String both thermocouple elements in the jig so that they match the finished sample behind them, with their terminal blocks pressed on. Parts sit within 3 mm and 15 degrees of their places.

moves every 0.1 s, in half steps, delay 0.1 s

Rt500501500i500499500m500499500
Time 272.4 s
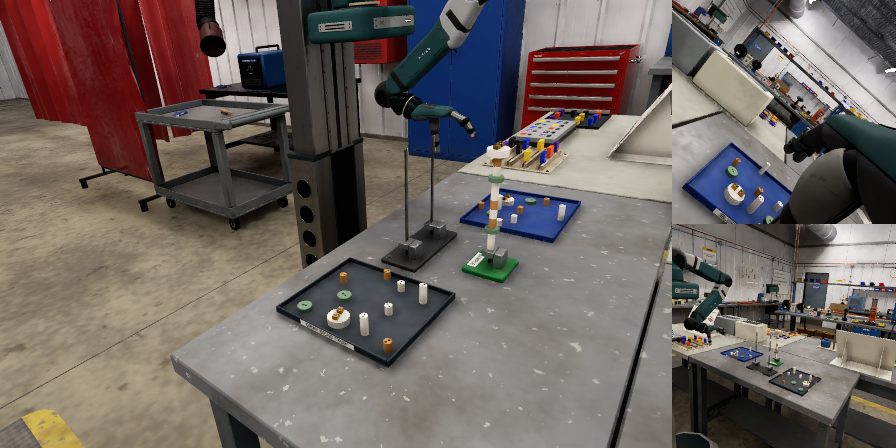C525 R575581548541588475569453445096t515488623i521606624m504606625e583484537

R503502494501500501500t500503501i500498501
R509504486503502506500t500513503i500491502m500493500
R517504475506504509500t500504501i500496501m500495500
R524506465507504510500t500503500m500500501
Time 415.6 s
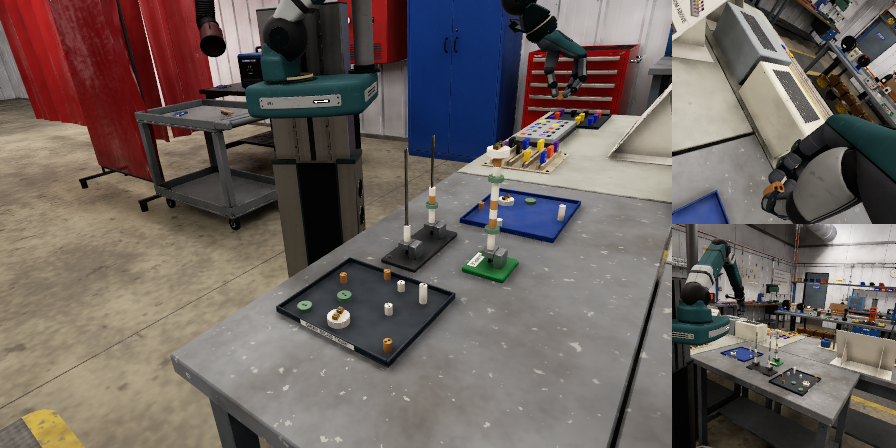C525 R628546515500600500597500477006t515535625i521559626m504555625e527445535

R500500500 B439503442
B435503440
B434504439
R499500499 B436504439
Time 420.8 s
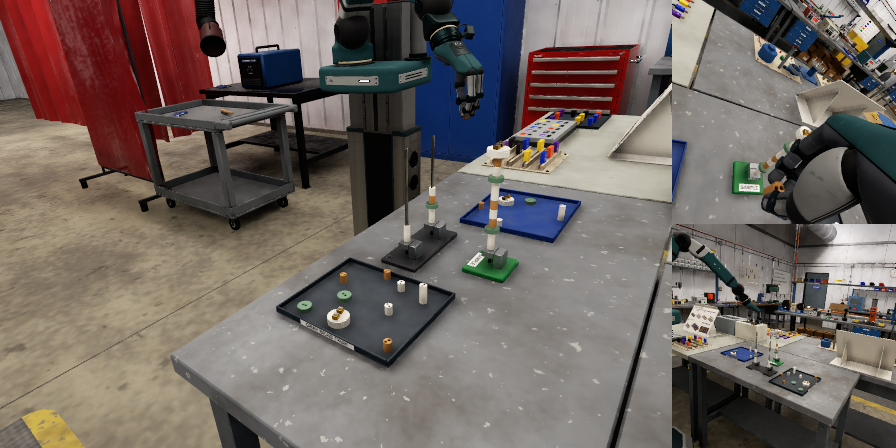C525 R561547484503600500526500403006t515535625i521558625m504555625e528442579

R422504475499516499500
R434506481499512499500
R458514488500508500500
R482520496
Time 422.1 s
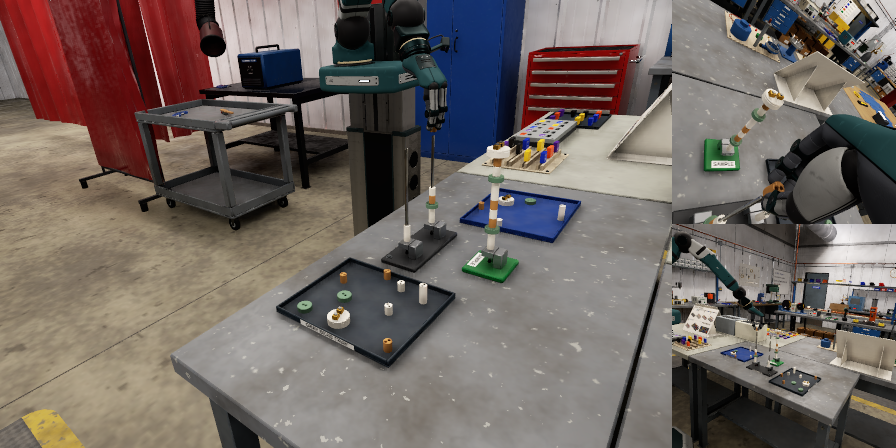C525 R547552480503600499517499402006t515535625i521558625m504555625e523444575

hold
R499502501500500500500
hold
R500500500
hold
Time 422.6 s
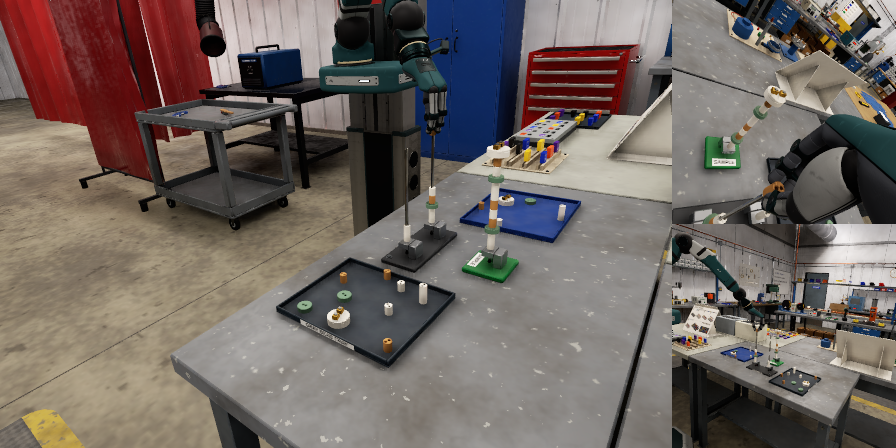C525 R547553480502600500518500402006t515535625i521558625m504555625e523445575

hold
R501500501
R501502501
R500504500
R500504500
R500504500
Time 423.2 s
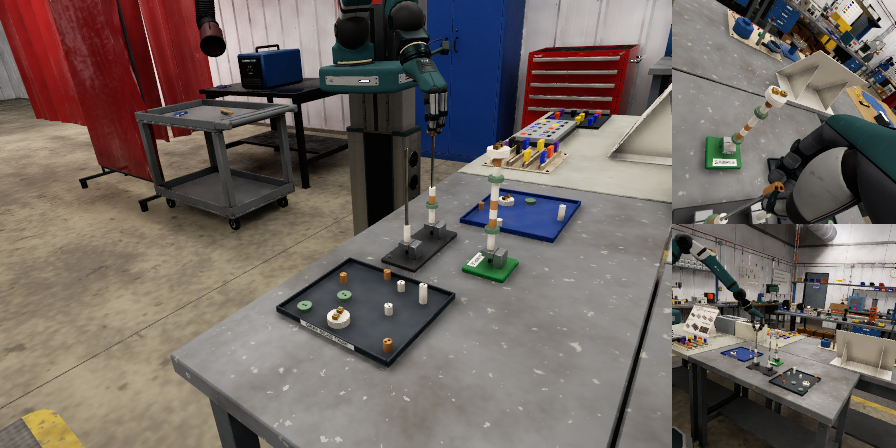C525 R547554480502600500518500402006t515535625i521558625m504555625e523445574

hold
R500502500
R500504500
hold
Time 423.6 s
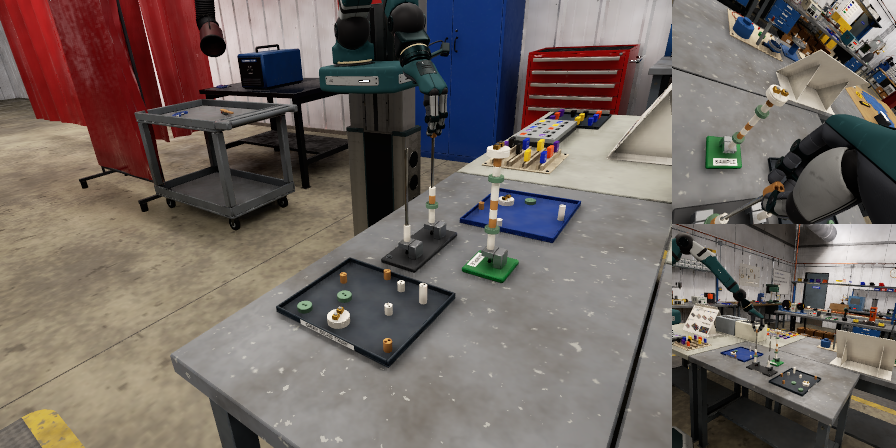C525 R547554480502600500518500402006t515535625i521558625m504555625e523445574

R500502500
hold
hold
hold
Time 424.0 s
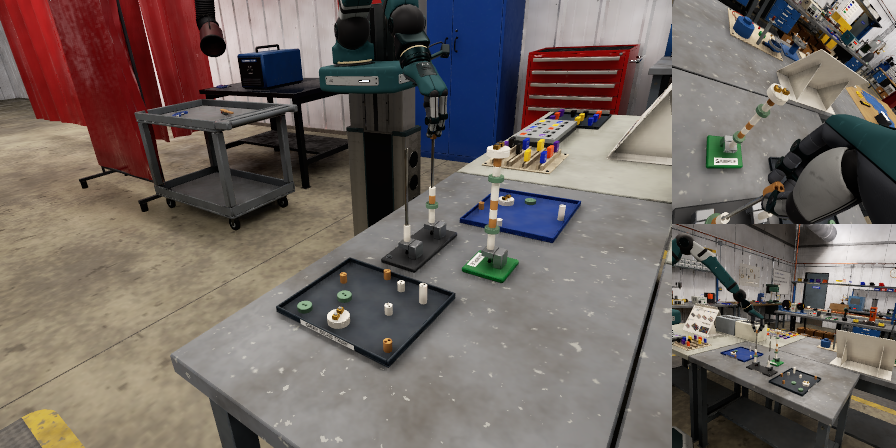C525 R547555480502600500518500402006t515535625i521558625m504555625e523446574

R499502501
R499504501
R500506500
R500508500
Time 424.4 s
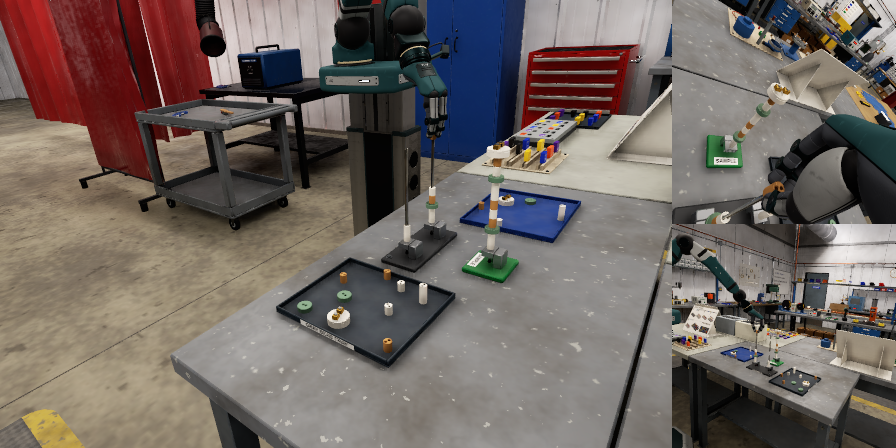C525 R547555480502600500518500402006t515535625i521558625m504555625e523446573

R500512500
R500512500
R500512500
R499510501
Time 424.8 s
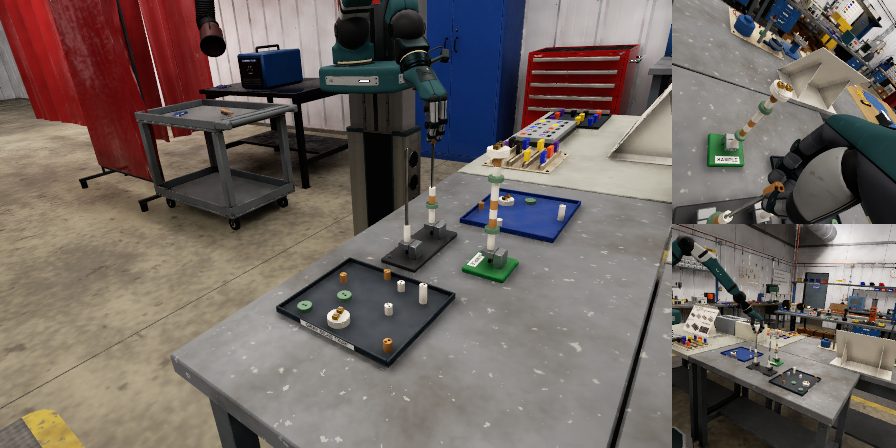C525 R547558480502600500518500402006t515535625i521558625m504555625e524447572

R499506501
R500504500
hold
hold
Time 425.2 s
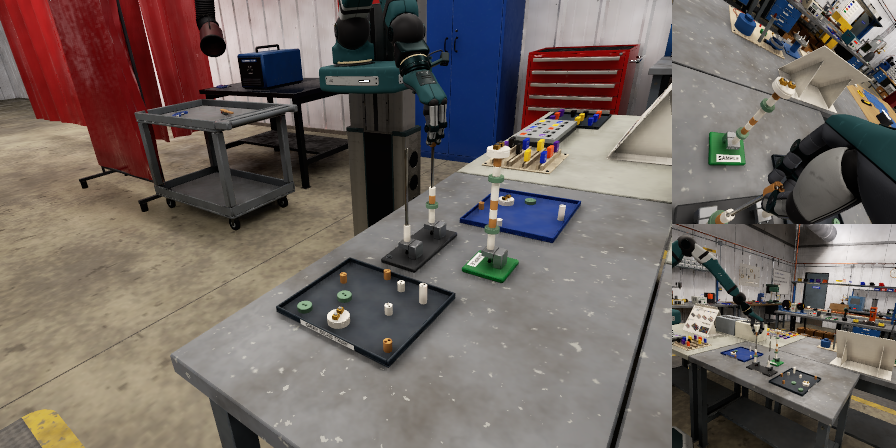C525 R547559480502600500518500402006t515535625i521558625m504555625e524448572

hold
Rt501503499i500499499
Rt500501500i500500501m500499500
Rt500498500i500502500m500502500
